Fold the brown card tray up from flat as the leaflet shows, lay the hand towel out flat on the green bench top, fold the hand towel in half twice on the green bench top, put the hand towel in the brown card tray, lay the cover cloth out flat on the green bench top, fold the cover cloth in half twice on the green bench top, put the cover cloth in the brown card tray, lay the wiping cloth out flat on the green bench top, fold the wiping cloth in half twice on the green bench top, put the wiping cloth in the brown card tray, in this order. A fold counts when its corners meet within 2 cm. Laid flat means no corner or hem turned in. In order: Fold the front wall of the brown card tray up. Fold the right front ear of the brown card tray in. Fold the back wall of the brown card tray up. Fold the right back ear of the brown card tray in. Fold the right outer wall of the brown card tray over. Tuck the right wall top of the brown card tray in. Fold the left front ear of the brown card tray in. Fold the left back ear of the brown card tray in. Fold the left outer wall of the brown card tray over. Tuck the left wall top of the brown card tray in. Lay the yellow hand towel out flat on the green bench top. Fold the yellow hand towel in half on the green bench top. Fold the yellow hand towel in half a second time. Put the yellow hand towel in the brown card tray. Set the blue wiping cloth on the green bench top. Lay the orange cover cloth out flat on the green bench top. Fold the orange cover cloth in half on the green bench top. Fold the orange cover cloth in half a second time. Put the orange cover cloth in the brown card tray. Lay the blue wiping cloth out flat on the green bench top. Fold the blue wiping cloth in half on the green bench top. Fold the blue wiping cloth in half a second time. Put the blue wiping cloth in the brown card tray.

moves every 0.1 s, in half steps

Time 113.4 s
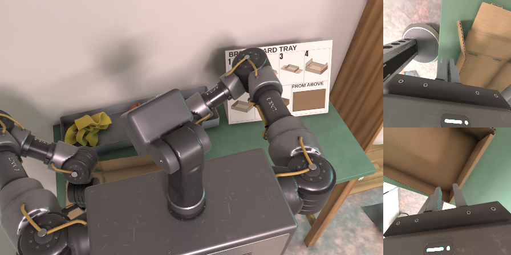C552 R484774411488599499565509575028e540678441 L423775372500600501483499599005e372677390

R480502474506462508503
R480500472506462508500
R478500470506462508504
R477500472508464507500
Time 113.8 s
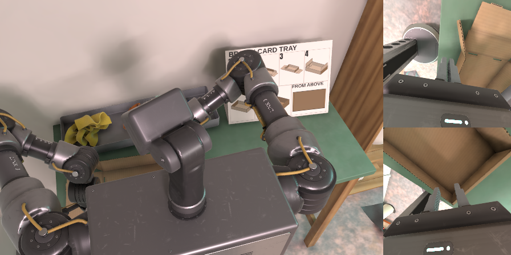C552 R480774406483599499543508590035e536679440 L423775373500600500483500599005e372677390

R475502473508464507500
R477502475508466507500
R477500477508468507504
R477500477509472505500e468496491
